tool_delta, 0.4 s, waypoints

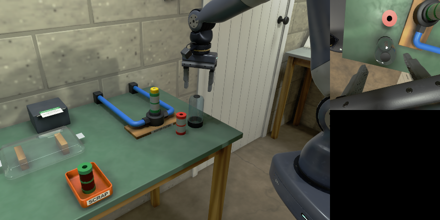R 115 348 844, 0 100 0, -93 0 36, 74. Base. Camera 1305, 0 47 89, 100 1 0

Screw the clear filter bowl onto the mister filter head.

R501502572501500445500
